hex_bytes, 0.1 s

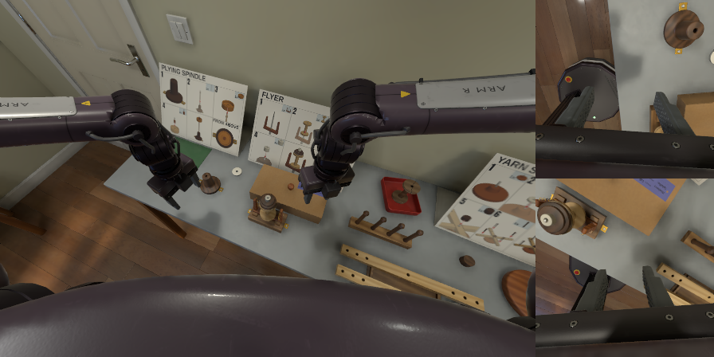R 131 493 256, 0 100 0, 97 0 23, 44. L -234 533 285, 0 100 0, 54 0 84, 74. Base. Head 3 57. Camera 750, 0 84 54, 100 0 0

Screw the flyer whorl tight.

done
